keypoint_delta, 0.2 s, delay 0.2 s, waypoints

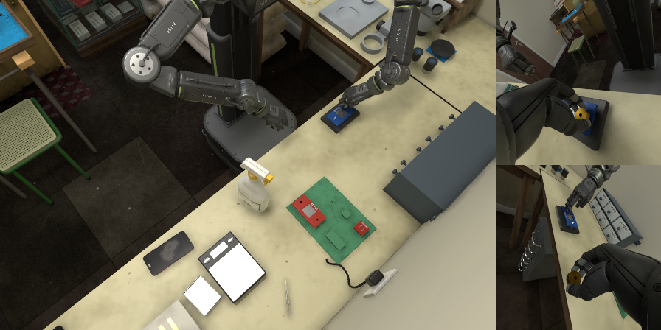R 90 995 622, 0 100 0, 100 0 -6, 18, tips 13 23 105, 20 54 105, 5 53 105, -9 36 47, -18 35 43. L 366 1033 736, 1 100 1, 100 -1 2, 17, tips 13 -22 105, 19 -51 105, 5 -53 104, -8 -36 47, -18 -35 43. Base. Camera 1903, 0 90 43, 100 0 0

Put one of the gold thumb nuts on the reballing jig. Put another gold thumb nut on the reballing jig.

R500500501515500498485500500t501512497i498493498m501496499r501499500l501499501 L500500500485500496514500503t501482495i499508497m500506497r500500500l500501501 B500500500
